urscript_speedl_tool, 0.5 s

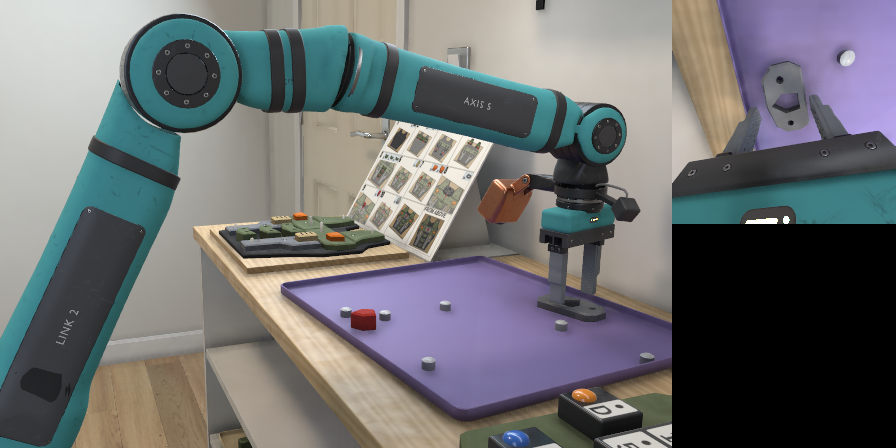R 341 299 957, 0 100 0, -80 0 -60, 64. Base. Camera 333, 0 21 98, 100 0 0

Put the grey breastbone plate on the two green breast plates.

speedl(in_tool([-0.001, 0.000, 0.024, 0.00, 0.00, 0.00]), a=5)
rq_move(157)
set_base([0.000, 0.000, 0.000])
